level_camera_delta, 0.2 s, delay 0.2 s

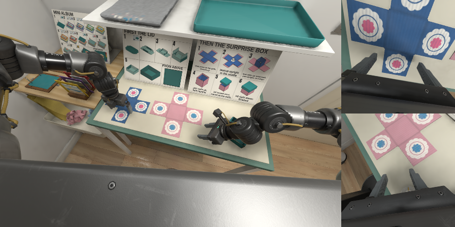R 162 566 243, -46 82 34, 60 0 80, 60. L -281 594 391, 0 100 0, 97 0 -26, 110. Base. Head 3 59. Camera 635, 0 85 52, 100 0 0

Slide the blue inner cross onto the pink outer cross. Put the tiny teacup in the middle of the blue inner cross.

R545491479500501500500 L499500500 B500500500 E499500
